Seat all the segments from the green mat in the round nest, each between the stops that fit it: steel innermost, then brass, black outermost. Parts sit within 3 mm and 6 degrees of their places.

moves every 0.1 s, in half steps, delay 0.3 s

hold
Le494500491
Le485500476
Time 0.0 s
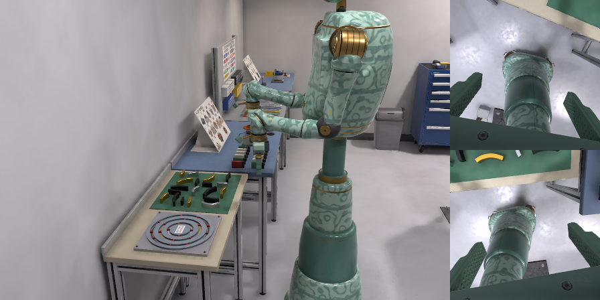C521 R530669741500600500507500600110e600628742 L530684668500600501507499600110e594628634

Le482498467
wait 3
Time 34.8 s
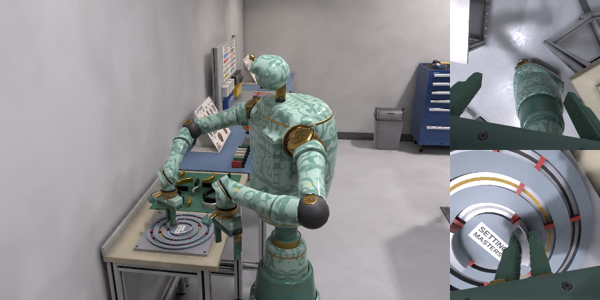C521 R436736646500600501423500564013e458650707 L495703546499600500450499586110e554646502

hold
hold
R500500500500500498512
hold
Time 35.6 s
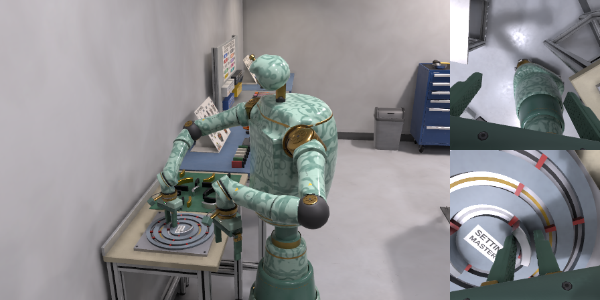C521 R436738646501600501423500564025e459651707 L495703546499600500450499586110e554645503

R502460502500502500500
R512460513500512500500
R523470525500524500500
R542482545500534500500
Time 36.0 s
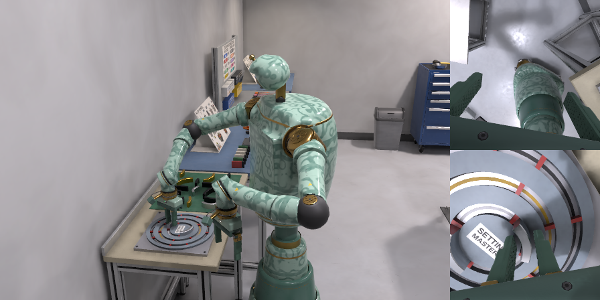C521 R436734646501600501423500564025e458649708 L495703546499600500450499586110e554646503

R556490562500542500500
R567498572500546500500
R572500578500546500500
R575502581500546498500
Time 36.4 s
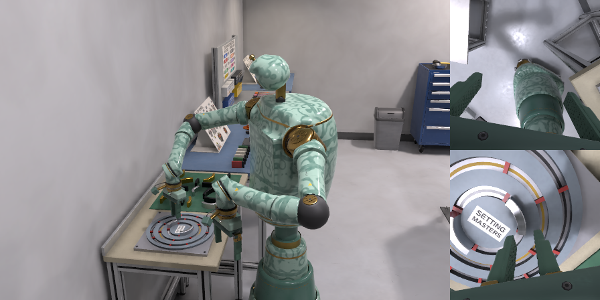C521 R442730653500600500437500577025e459645715 L495703546499600500450499586110e554646503

R577502581500548498500
R577502581500548498500
R574500579500546500500
R565502573500546500500
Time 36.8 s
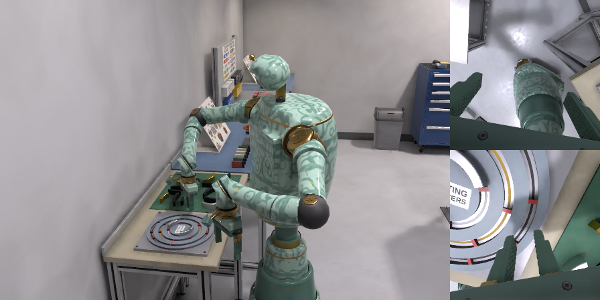C521 R457730669500600500466500594025e465643732 L495703546499600500450499586110e554645503

R556502560500544500500
R539502541500536500500
R526502527502526500500
R512502513
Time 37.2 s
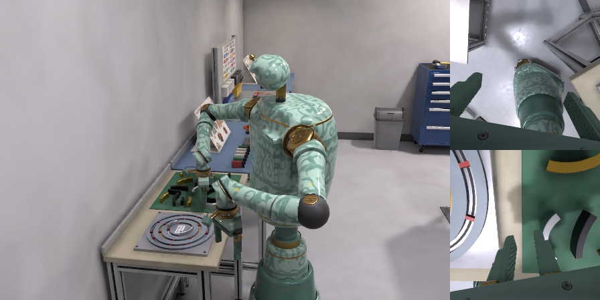C521 R471730685500600500500500600025e477642748 L495703546499600500450499586110e554645503

R504500503500504498500
hold
R500498500500500500500
hold
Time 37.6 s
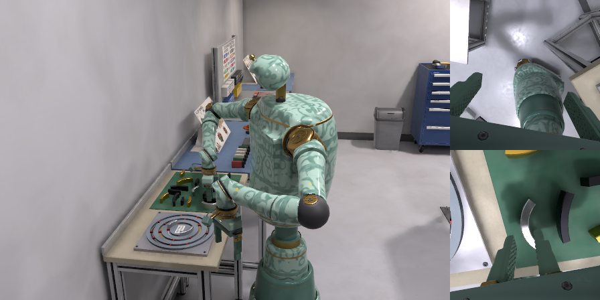C521 R476730690500600500515500599025e483642754 L495703546499600500450499586110e554645502

R500500500
R500504500
R498520502500502500500
R494538503500504500500
R496544502e488514487
